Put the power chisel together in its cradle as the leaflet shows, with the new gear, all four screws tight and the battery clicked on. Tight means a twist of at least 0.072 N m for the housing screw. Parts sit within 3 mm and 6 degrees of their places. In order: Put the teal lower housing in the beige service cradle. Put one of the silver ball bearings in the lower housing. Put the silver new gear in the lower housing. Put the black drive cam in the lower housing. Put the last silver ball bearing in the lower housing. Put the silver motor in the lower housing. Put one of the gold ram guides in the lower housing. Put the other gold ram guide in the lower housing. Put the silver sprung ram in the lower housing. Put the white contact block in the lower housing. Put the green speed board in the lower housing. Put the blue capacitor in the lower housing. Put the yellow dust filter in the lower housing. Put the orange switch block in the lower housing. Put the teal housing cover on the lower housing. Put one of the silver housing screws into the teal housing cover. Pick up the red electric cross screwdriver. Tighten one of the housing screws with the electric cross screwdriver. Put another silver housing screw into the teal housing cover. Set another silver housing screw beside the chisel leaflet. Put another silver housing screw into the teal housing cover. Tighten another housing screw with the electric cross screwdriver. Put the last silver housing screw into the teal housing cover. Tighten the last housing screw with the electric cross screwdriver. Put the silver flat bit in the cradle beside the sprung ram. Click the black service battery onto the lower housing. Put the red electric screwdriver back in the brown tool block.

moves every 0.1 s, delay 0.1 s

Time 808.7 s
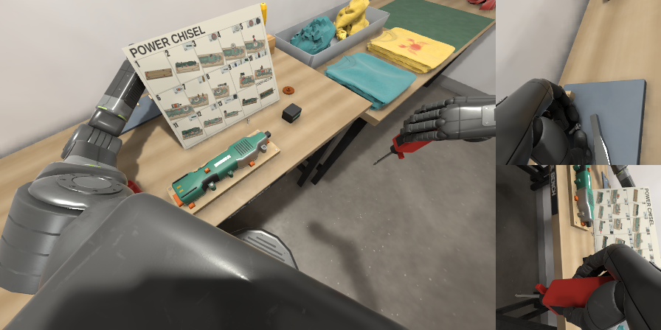C561 R595580310502589545400499505029t514524624i520568625m504569625r487568622l472565609e630566222 L425617408496600508479507403006t518468606i518438608m506456574r490459566l479461560e399585308 E526557

hold
Li499499500
hold
Lt499502501
hold
Lt499499501i500502500
Rt501536486m501488496r500495499l502499500 Lt500496500i501505500
hold
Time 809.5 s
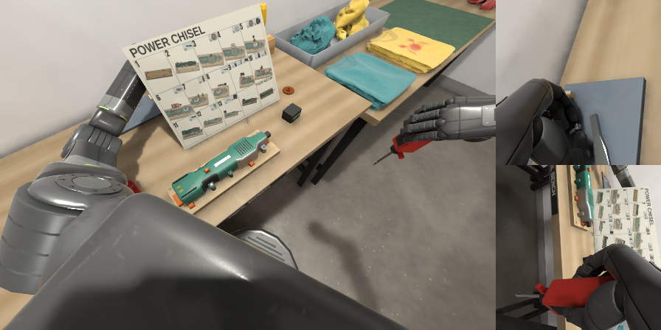C561 R595580310502589545400499505029t514524624i520568625m504569625r487568622l472565609e630566222 L425617409493599509479507402006t518468606i518438608m506456574r490459566l479461560e399585308 E526557

Lt500497500i501505500
Li500505500
Lt500498500i500505500
Lt500502500i500501500
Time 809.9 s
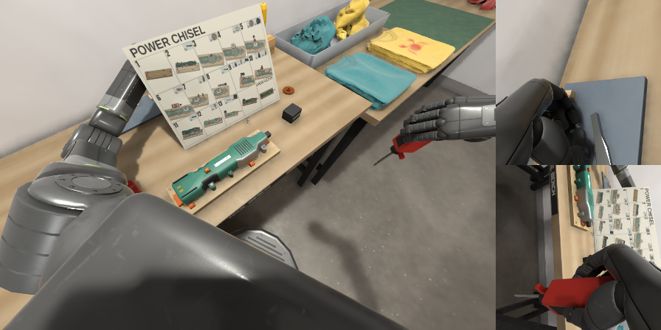C561 R595580310502589545400499505029t514524624i520568625m505569625r487569622l473565609e631566222 L425617409493599509479507402000t518465606i519444608m506456574r490459566l479461560e399585308 E526557

Lt500500499i500501499m500500498r500500498l500499498
Lt500499499i500502499m500500497r500500497l501500497
Lt500497499m500500497l501500497
Lm500500497r500500497l500500498
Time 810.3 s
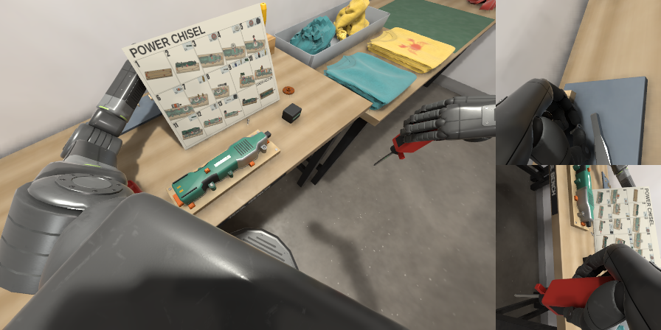C561 R595580310502589545400499505029t514524624i520568625m505569625r487569622l473565609e631566222 L425617409494599509479507402000t517465605i519445607m506456571r490459563l479461557e399585308 E526557

Lm500500497l500499498
hold
L500499498
Rt502537486l501500500 L500497498
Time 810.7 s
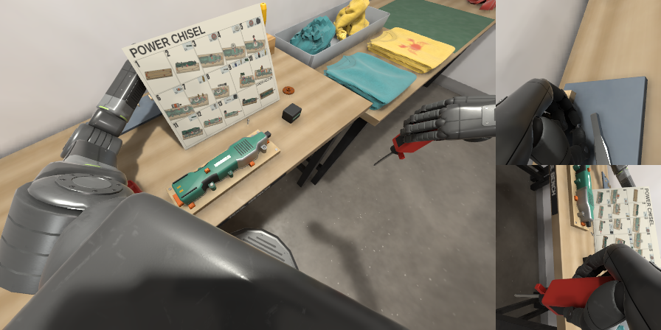C561 R595580310502589545400499505029t514524624i520568625m505569625r487569622l473565609e631566222 L425617409494599509479507402000t517465605i519445607m506456569r490459561l479460555e399585308 E526557

L500495498
L500492497
L501491496i500502499
L501491496
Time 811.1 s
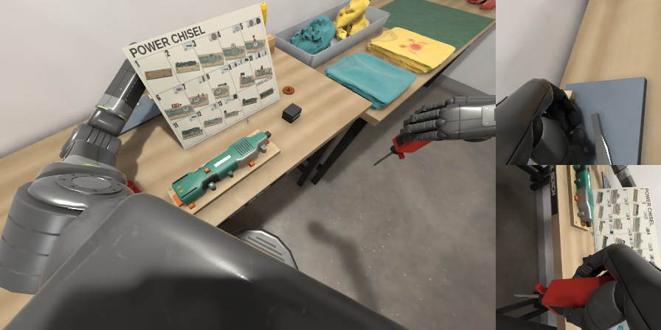C561 R595580310502589545400499505029t514524624i520568625m505569625r487568622l473565609e631566222 L425615408494599509479507402000t517464606i519445608m506456569r490459561l479460555e398584308 E526557

L501493497
L500495498
hold
hold
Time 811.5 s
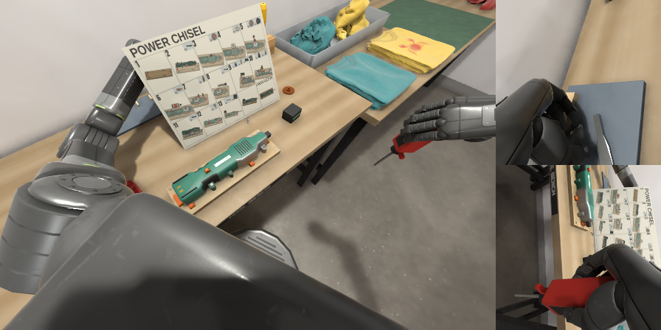C561 R595580310502589545400499505029t514524624i520568625m505569625r487568622l473565609e631566222 L425613407494599509479507402000t517464606i519445608m506456569r490459561l479460555e398583308 E526557

hold
hold
hold
hold
hold
hold
hold
hold
hold
hold
Rt503537485r500494498l500499500
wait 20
L493491495499503497500
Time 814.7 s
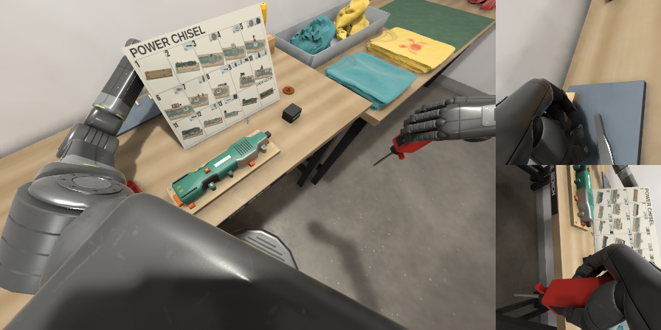C561 R595580310502589545400499505029t514524624i520568625m505569625r487568622l472564609e631566222 L425614407494599509479507402000t517464606i519445608m506456569r490459561l479460555e398583308 E526557

L485484491498505494500
Rr501495498l502499500 L475480484498509494500
L469482478499512496500
L466483476500514498500
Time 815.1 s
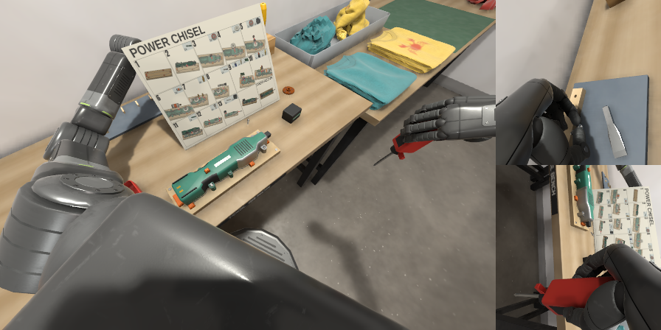C561 R595580310502589545400499505029t514524624i520568625m505569625r487568622l473564609e631566222 L418608402501600507471507405000t517464606i519445608m506456569r490459561l479460555e390578302 E526557

L467485475500514499500
Rr500496499 L467486473499514499500
L467487471499515500500
L469488468499514500500
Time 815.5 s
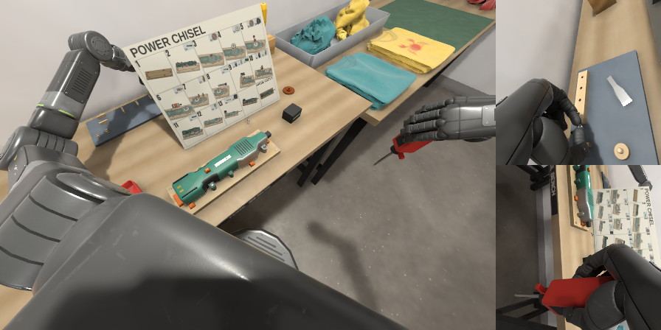C561 R595580310502589545400499505029t514524624i520568625m505569625r488568622l473564609e631566222 L404602392504600506452508413000t517464606i519445608m506456569r490459561l479460555e382573294 E526557

L472489466499512500500
L475490463499510500500
L478491461499510500500
L488493459499509500500
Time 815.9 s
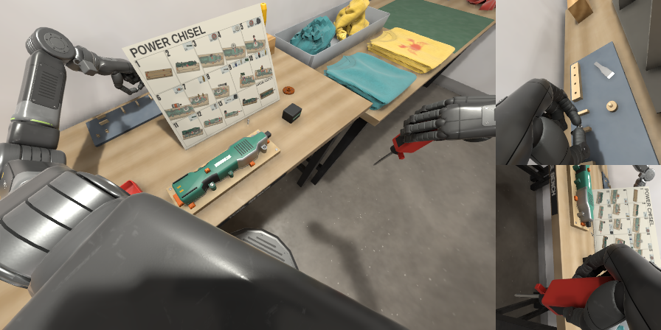C561 R595579310502589545400499505029t514524624i520568625m505569625r488568622l473564609e631566222 L393598378505600506438508422000t517464606i519445608m506456569r490459561l479460555e381578286 E526557

L498495458499507501500
L502497465499504501500
L501498475499503500500
L500499488
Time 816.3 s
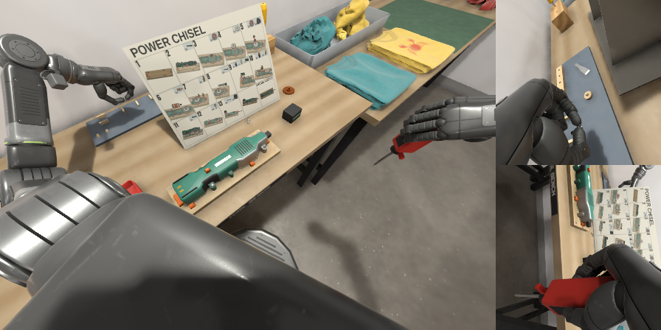C561 R595579310502589545400499505029t514524624i520568625m505569625r488568622l473564609e631566222 L392596363505600506431508428000t517464606i519445608m506456569r490459561l479460555e381586278 E526557

hold
L501499499
hold
L501499499
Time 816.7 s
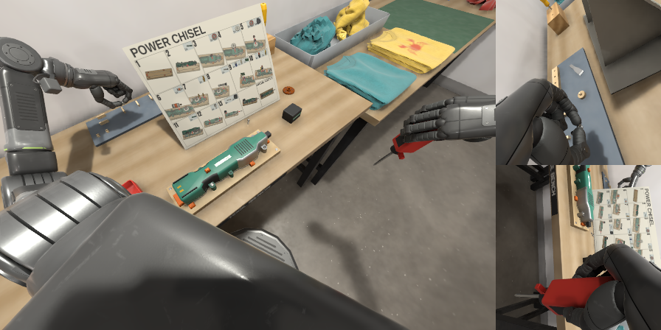C561 R595579310502589545400499505029t514524624i520568625m505569625r488568622l473564609e631566222 L392596361505600505431508428000t517464606i519445608m506456569r490459561l479460555e381586278 E526557

R501496499 L501500500
R501493499e499494500 Le500496498
R500489499e499490499 Le500493496
R500486499e498486499 Le501491495
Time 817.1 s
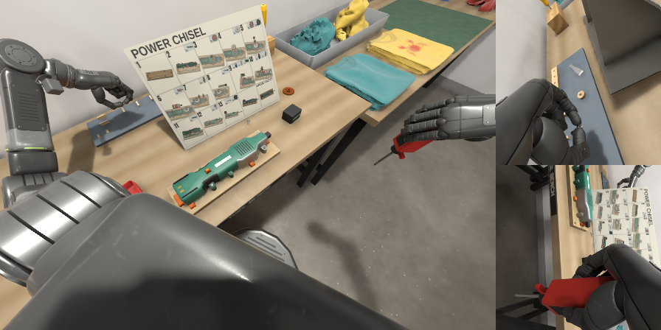C561 R596579311502589545400499505029t514524624i520568625m505569625r488568622l473564609e631567223 L392599362505600505431507428000t517464606i519445608m506456569r490459561l479460555e382587278 E526557

R500485499e498485499 Le502491495
R501482499e498482499 L501500499e502489494
R501481499e498480498 Le502489494
R501479499e498478499 Le503488494
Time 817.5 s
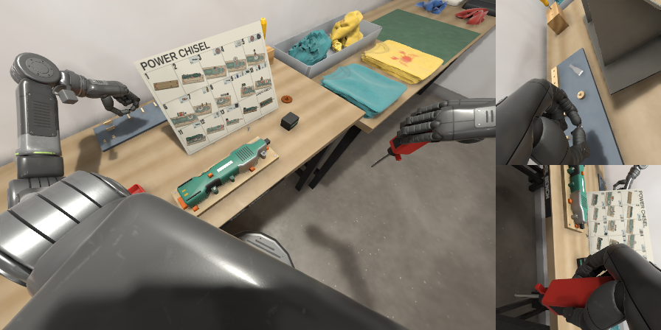C560 R597580313502589545400499505029t514524624i520568625m505569625r488568622l473564609e631566225 L393606364505600505431507428000t517464606i519445608m506456569r490459561l479460555e384590278 E526557

R501477499e498477499 Le503487495
R501477499l500499500e498477499 Le503486495
R501478499e498478499 Le503486495
R501479500e498478499 L500499499e504486496
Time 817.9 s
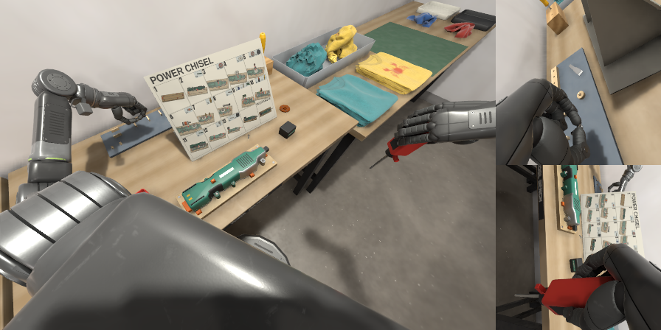C559 R598580315502589545400499505029t514524624i520568625m505569625r488568622l472564610e631566227 L394616367506600505431507428000t517464606i519445608m506456569r490459561l479460555e386593279 E526557

R501481500l501501500e499479499 Le504487496
R501483500e499482500 L501498500e503488497
R501485499e499486500 Le503490498
R500487499l500499500e500488500 Le502492498
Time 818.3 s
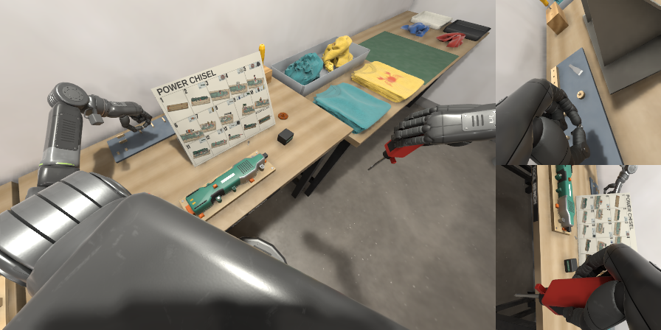C558 R599581317502589545400499505029t514524624i520568625m505569625r488568622l473565610e632568228 L395624368506600505431507428000t517464606i519445608m506456569r490459561l479460555e388597278 E526557

R500490499 L500497499
R501494499e500494500 Le501497499
hold
L501498500
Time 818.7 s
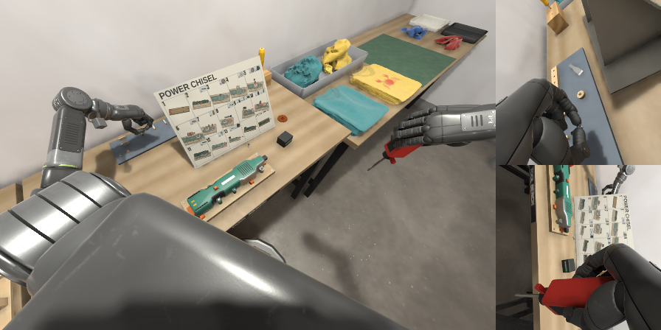C558 R599582317502589545400499505029t514524624i520568625m505569625r488568622l472564610e632567228 L395626368505600505430507428000t517464606i519445608m506456569r490459561l479460555e389597278 E526557

Rt503537485l501501500
hold
R500497499
Rl501499500 L503497496499500500500
L508497487496501498500
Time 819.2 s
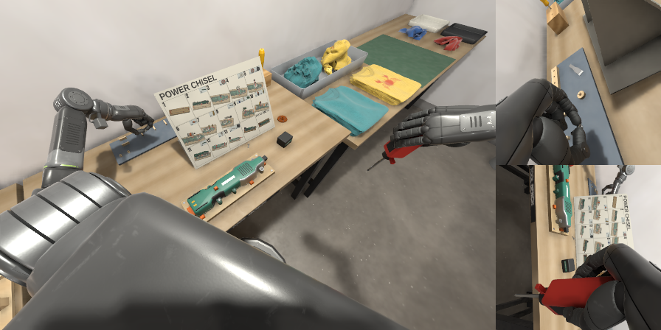C558 R599582317502589545400499505029t514524624i520568625m505569625r488568622l473565610e632567228 L395626368505600505431507428000t517464606i519445608m506456569r490459561l479460555e388597278 E526557

L514497477494502495500
L520497468491503493500
L523496463489503492500
L523496461488504491500
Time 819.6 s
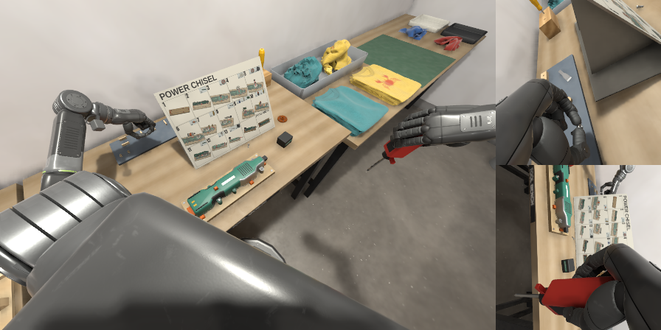C558 R599582317502589545400499505029t514524624i520568625m505569625r488568622l473564610e632567228 L402625358513599495429505430000t517464606i519445608m506456569r490459561l479460555e389600272 E526557

L524497462488504491500
L526498463488503491500
L526497465487503490500
L523497471486503489500t501498500
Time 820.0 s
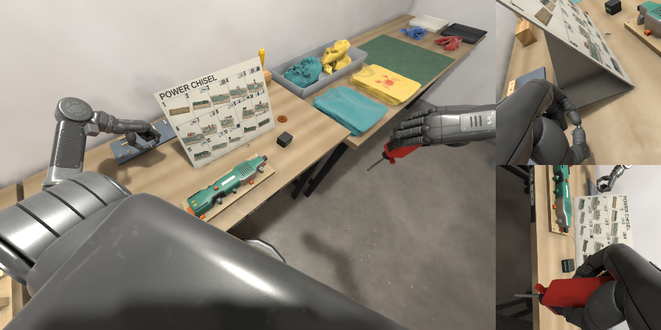C558 R599582317502589545400499505029t514524624i520568625m505569625r488568622l473564610e632567228 L414624340526593476426503433000t517464606i519445608m506456569r490459561l479460555e390603266 E526557

L521499476485503489500e494494494
L521500479484503489500
L521500479484502489500e497497496
L522500479485502489500
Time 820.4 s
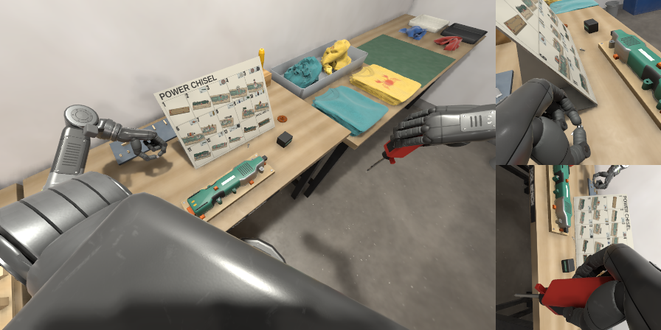C558 R599581317502589545400499505029t514524624i520568625m505569625r488568622l473564610e632567228 L422623331537583458424501435000t518464606i519445608m506456569r490459561l479460555e389602263 E526557

L522500478486502489500e496496493
L522500478485502489500
L522500478485502490500e500500493
L525501478485502489500
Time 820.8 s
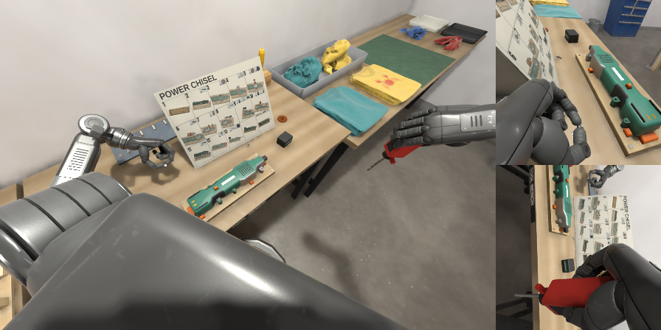C558 R599581317502589545400499505029t514524624i520568625m505569625r488568622l473564610e631567228 L431623321547565441422500437000t518464606i519445608m506456569r490459561l479460555e389601260 E526557

L529501479486502489500
L532503481486502489500
L535505482486502489500
L537507483485501489500
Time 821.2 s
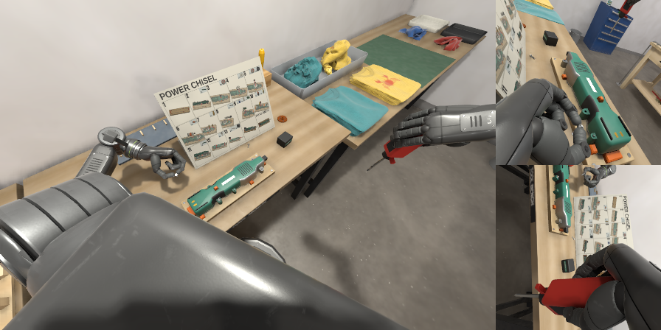C558 R599582317502589545400499505029t514524624i520568625m505569625r488568622l473564610e631567228 L446624312555540427420500440000t518464606i519445608m506456569r490459561l479460555e393607258 E526557

L539509489487501491500
L539514500493500494500
L535517507497500497500
L525516508
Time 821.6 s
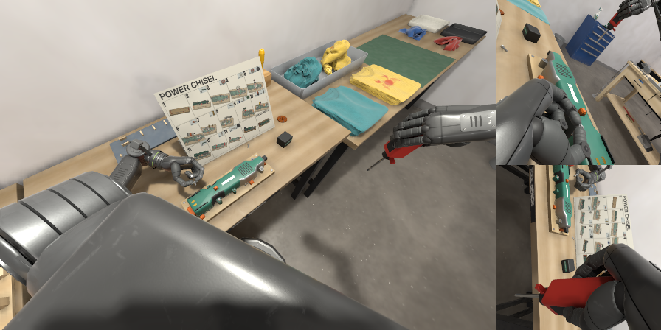C558 R599581317502589545400499505029t514524624i520568625m505569625r488568622l473564610e631567228 L460628310557526422419500441000t518464606i519445608m506456569r490459561l479460555e401614260 E526557

L514511505
L506505502
hold
hold
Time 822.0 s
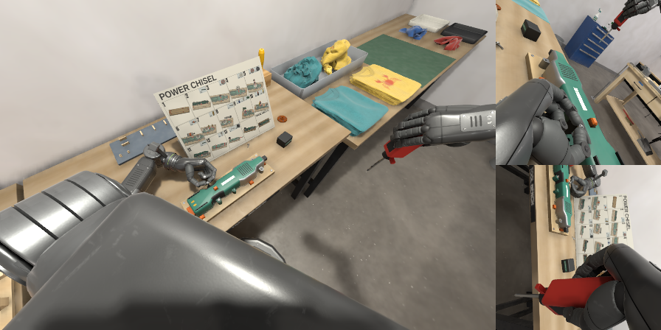C558 R599582317502589545400499505029t514524624i520568625m505569625r488568622l473564610e631567228 L465632312557525422419500441000t518464606i519445608m506456569r490459561l479460555e403615261 E526557

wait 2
L500500500
hold
L499500501
hold
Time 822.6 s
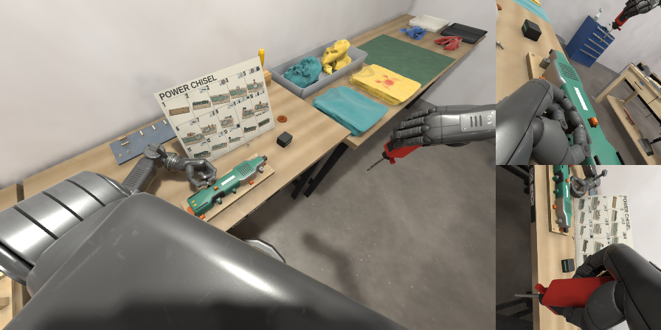C558 R599582317502589545400499505029t514524624i520568625m505569625r488568622l473564610e631567228 L465632312557525422419500441000t518464606i519445608m506456569r490459561l479460555e403615261 E526557

hold
hold
L500501499
L500503498
L500503497
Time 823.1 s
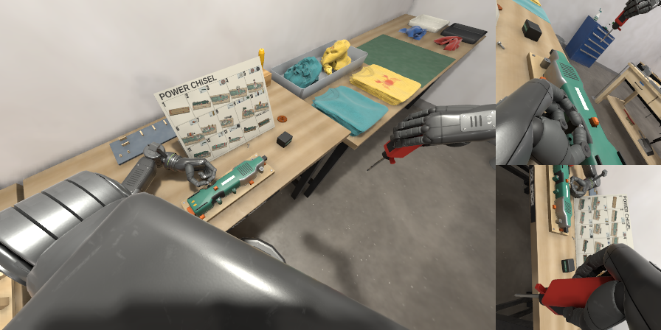C558 R599582317502589545400499505029t514524624i520568625m505569625r488568622l473564610e631567228 L465632312557525422419500441000t518464606i519445608m506456569r490459561l479460555e403615261 E526557

L500502498
L500502499
hold
hold
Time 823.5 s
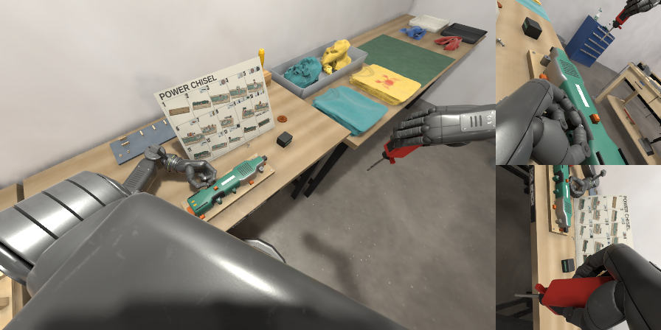C558 R599582317502589545400499505029t514524624i520568625m505569625r488568622l473564610e631567228 L465634311557525422419500441000t518464606i519445608m506456569r490459561l479460555e403616261 E526557

L500500500
hold
Rt504537485i500479493r500497499
hold
L500500500
L499501500
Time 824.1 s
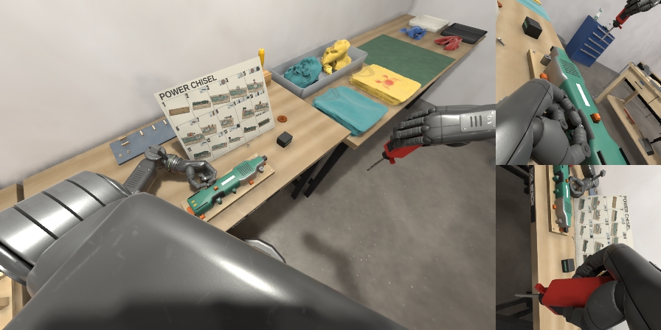C558 R599582317502589545400499505029t515524624i521568625m505569625r488569622l473564610e631567228 L465634311557525422419500441000t518464606i519445608m506456569r490459561l479460555e404616261 E526557

L499502500
L499502501
hold
L500500500
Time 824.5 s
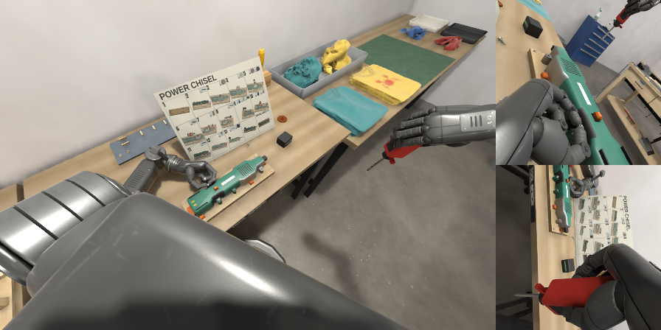C558 R599582317502589545400499505029t515524624i521568625m505569625r488569622l473564610e631567228 L465635312557525422419500441000t518464606i519445608m506456569r490459561l479460555e404616261 E526557

hold
Lt499498498
hold
L499500499
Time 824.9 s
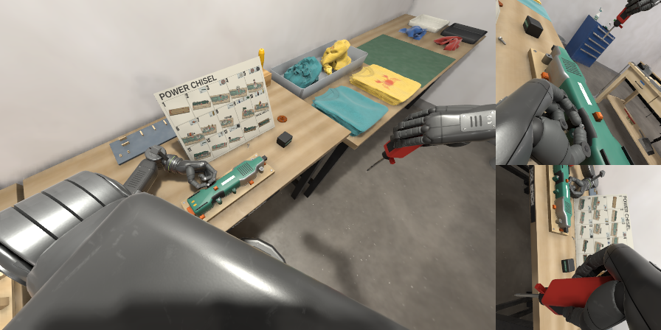C558 R599582317502589545400499505029t515524624i521568625m505569625r488569622l473564610e631567228 L465635311557525422419500441000t518464606i519445608m506456569r490459561l479460555e404616261 E526557

hold
L499499499
L500499499
hold
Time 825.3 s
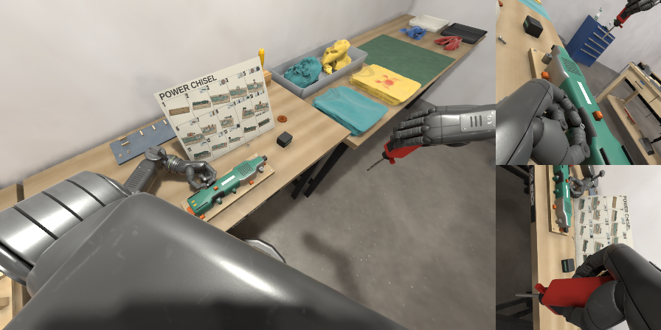C558 R599582317502589545400499505029t515524624i521568625m505569625r488569622l473564610e631567228 L465635311557525422419500441000t517464605i519445608m506456569r490459561l479460555e404616261 E526557

L500500500
L499500500
Lt501498500i501503499
hold
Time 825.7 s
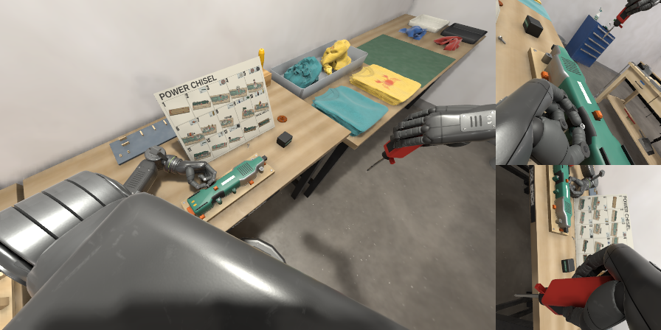C558 R599582317502589545400499505029t515524624i521568625m505569626r487569621l473564610e631567228 L465635311557525422419500441000t517464605i519446608m506456568r490459561l479460555e404616261 E526557

hold
Li500502499
L500498500t500498499
hold
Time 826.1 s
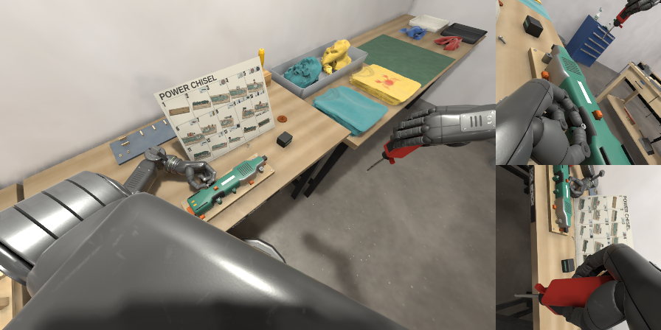C558 R599582317502589545400499505029t515524624i521568625m505569626r487569621l473564610e631567228 L465635311557525422419500441000t518464606i519446608m506456568r490459561l479460555e404616261 E526557

L500497500
hold
hold
hold
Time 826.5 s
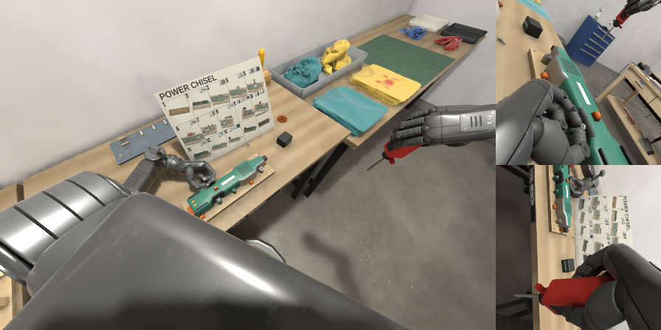C558 R599582317502589545400499505029t515524624i521568625m505569626r487569621l473564610e631567228 L465634311557525422419500441000t518464606i519446608m506456568r490459561l479460555e403615261 E526557

L501500500
hold
L501500501
hold
L500500500
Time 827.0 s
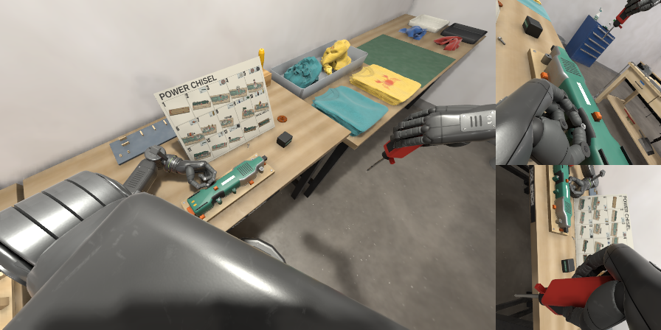C558 R599582317502589545400499505029t515524624i521568625m505569626r487569621l473564610e631567228 L465635311557525422419500441000t518464606i519446608m506456568r490459561l479460555e404616261 E526557

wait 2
L500500500
L500501500
L500502500
hold
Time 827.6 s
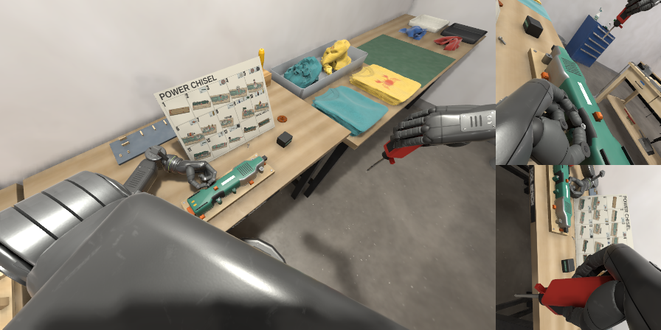C558 R599582317502589545400499505029t515524624i521568625m505569626r487569621l473564610e631567228 L465635311557525422419500441000t518464606i519446608m506456568r490459561l479460555e404616261 E526557

L500501500
L500501500
Rt502537485i499478492r501497500l500499499 L500501500
hold
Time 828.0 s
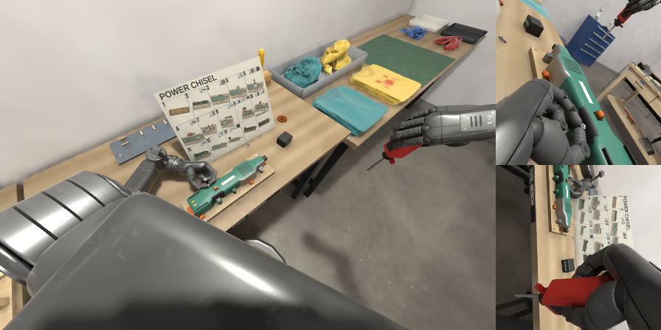C558 R599582317502589545400499505029t515524624i521568625m505569626r487569621l473564610e631567228 L465636311557525422419500441000t518464606i519446608m506456568r490459561l479460555e404616261 E526557

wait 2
L500500499
hold
Lt500499500i500501500
L499500500t500501500i500499500
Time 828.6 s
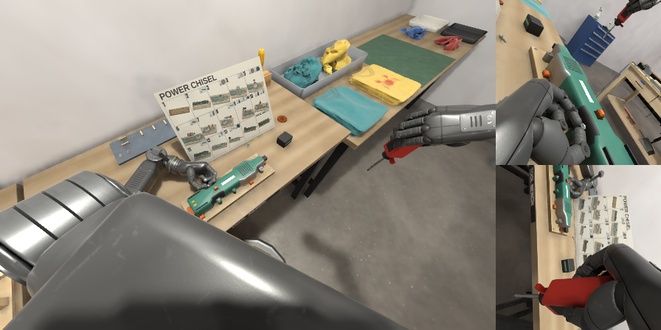C558 R599582317502589545400499505029t514524624i520568625m505569626r488569622l473563609e631567228 L465636311557525422419500441000t518464606i519446608m506456568r490459561l479460555e404616261 E526557

Lt500502500i500498500
Lt500503500i500497500
Lt500504500i499495500m500500501r500500501
Li499494499l500500501
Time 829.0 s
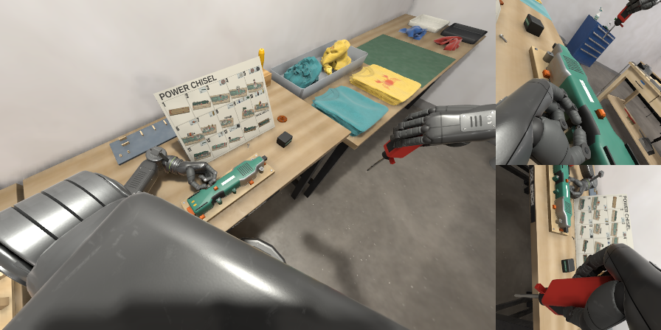C558 R599582317502589545400499505029t514524624i520568625m505569626r488569622l473563609e631567228 L465636311557525422419500441002t517467606i519443608m506456569r490459561l479460555e404616261 E526557

Lt500501501i499496500m500500503r500500503l500501503
Lr500500503
Lm500500502r500500503l500501503
Lm500500502
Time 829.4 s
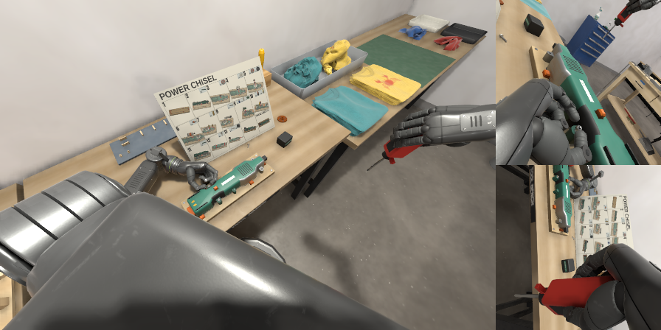C558 R599582317502589545400499505029t514524624i520568625m505569626r488569622l473563609e631567228 L465636311557525422419500441005t517468607i518439608m506456572r490459565l479461559e404616261 E526557

Rm500487495r500496499l502500500 Lm500500502r500500501l500500501
L500499500m500500502
L500498501
L499496502m500500501r500500501
L497492503
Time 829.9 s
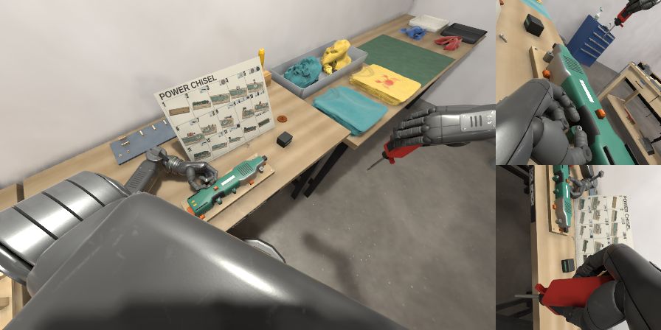C558 R599582317502589545400499505029t515524624i520568625m505569625r488568622l474564609e631567228 L465636312557525422419500441005t517468607i518439608m506456574r490459565l479461559e404616261 E526557

L496488503
L496486504
Rr501496499l501501500 L497486504
L498491503
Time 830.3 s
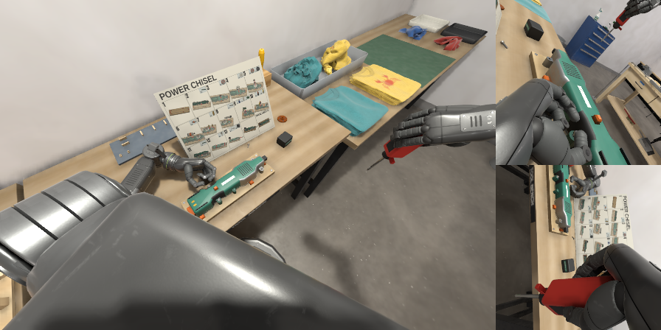C558 R599582317502589545400499505029t515524624i520568625m505569625r488568622l474564609e631567228 L463632313557526422419500441005t517468607i518439608m506457574r490459566l479461559e402615263 E526557

L499496501
hold
hold
R487498500500499500500 L498498500502500501500
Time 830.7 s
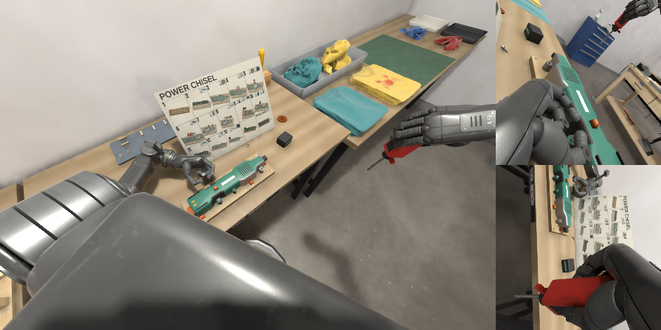C558 R599582317502589545400499505029t514524624i520568625m505569625r488568622l474564609e631567228 L463630314557525422419500441005t517468607i518439608m506457574r490459566l479461559e402614263 E526557

R473497501500498500500 L497497501504500503500
R460496501500497500500 L495496503505500504500
R453495501499497500500 L494496505505500504500
R449495501499497500500 L494496505506500504500
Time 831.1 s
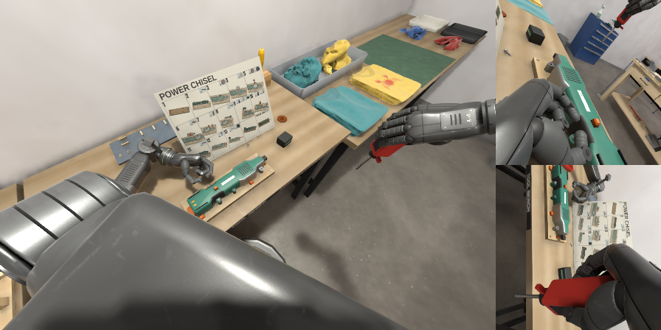C558 R581581317500590544400500501029t514524624i520568625m505569625r488568622l474564609e630567233 L461629315555534424419500441005t517468607i518439608m506457574r490459566l479461559e400613263 E526557

R449495501500497501500 L494495504506500505500
R450496502500497501500 L494496503506500505500
R449495502500496501500 L495496503507501505500
R450495501499496500500 L496497503507501505500
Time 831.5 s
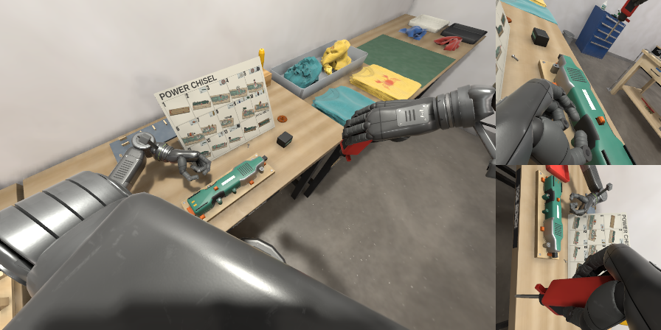C558 R560579318497590544400499496029t514524624i520568625m505569625r488568622l474564609e626568244 L459628317552545428419500442005t517468607i518439608m506457574r490459566l479461559e398611264 E526557

R452496500500497500500 L496499503506500505500
R452497500500497501500 L497500502506500504500
R451497500500496501500 L498500501507500504500
R451497501499496501500 L498501501507500504500
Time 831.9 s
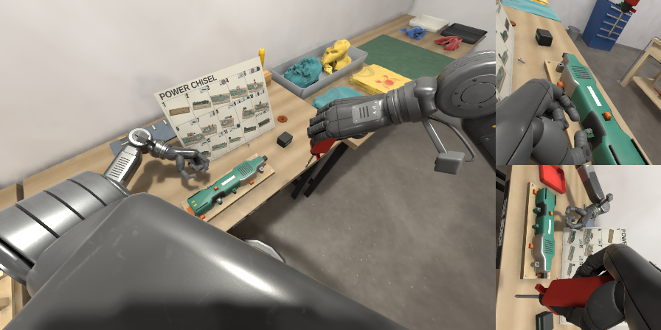C558 R539579318495590543400499491029t514524624i520568625m505569625r488568622l474564609e619567257 L457629318549555432419500442005t517468607i518439608m506457574r490459566l479461559e396609264 E526557

R452496502500497501500 L498502501506500505500
R452495502500497501500 L499502502506500505500
R451494501500496501500 L499501502507500505500
R450495499500496501500 L499501502507500504500
